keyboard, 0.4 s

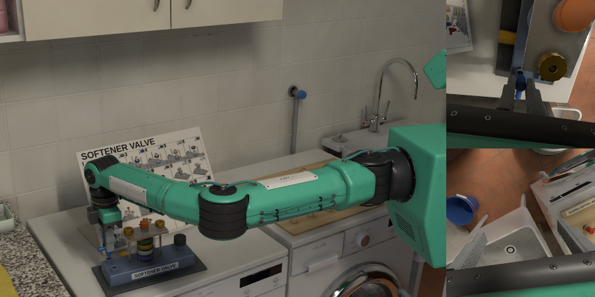R 819 652 1759, 0 100 0, -97 0 -26, 110. L -281 769 1263, 0 100 1, 47 1 -88, 16. Base. Camera 869, 1 37 93, 100 -2 0

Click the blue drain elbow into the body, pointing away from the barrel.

L> f9 w1 x8
